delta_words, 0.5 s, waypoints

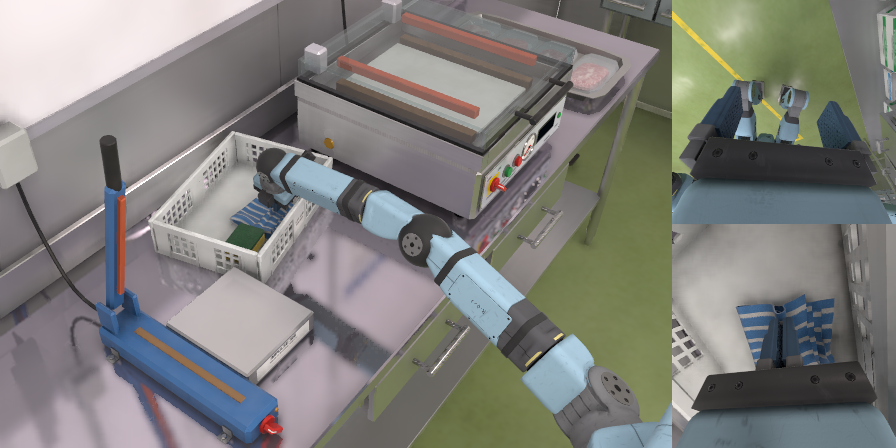R -128 1178 1410, -1 92 40, 81 24 -54, 3. L -30 1111 435, 0 100 0, -15 0 99, 94. Camera 2071, 1 66 75, 100 -1 0

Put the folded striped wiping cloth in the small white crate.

R up 13 near 2 tipaway 1 ccw 1 tipright 4 close 3 L right 0
